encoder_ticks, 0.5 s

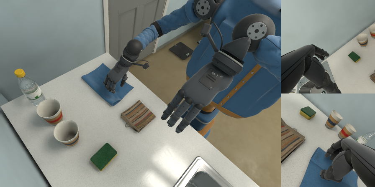R joints -1 42 -3 120 29 -73 23, 433 -360 65, 1 0 -100, 100 -2 1, 40, tips 17 18 123, 26 75 125, 6 75 125, -15 75 121. L joints 107 10 -82 93 -111 95 -99, 498 -28 388, 0 0 -100, -100 0 0, 96, tips 17 13 122, 29 -106 123, 6 -107 125, -18 -107 121. Torso joints 499. Camera 773 19 758, -48 -33 -82, -71 70 13
2032,2525,2016,3410,2381,1221,2314,40,17,18,123,26,75,125,6,75,125,-15,75,121,3269,2164,1114,3109,790,3128,917,96,17,13,122,29,-106,123,6,-107,125,-18,-107,121,499

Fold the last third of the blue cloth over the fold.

1974,2438,2029,3505,2173,1087,2516,41,17,18,123,26,76,125,6,76,125,-15,75,121,3269,2164,1114,3108,789,3128,917,96,17,13,122,29,-106,123,6,-107,125,-18,-107,121,499
